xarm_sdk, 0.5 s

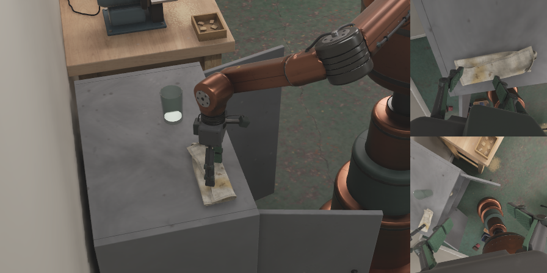R 501 94 1326, 0 0 -100, 0 -100 0, 138. L 341 678 967, -1 2 -100, 32 -95 -2, 85. Camera -309 1710 2177, 41 -62 -67, -85 -53 -3
right.set_servo_cartesian([501.4, 94.2, 1326.1, -180.0, 0.1, 0.0])
right.set_gripper_position(850)
left.set_servo_cartesian([341.1, 678.1, 967.2, -178.9, -0.1, 18.9])
left.set_gripper_position(523)

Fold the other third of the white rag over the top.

right.set_servo_cartesian([501.6, 94.1, 1326.0, -179.9, 0.1, 0.0])
left.set_servo_cartesian([394.7, 638.6, 980.0, -179.3, 0.2, 33.4])
left.set_gripper_position(347)
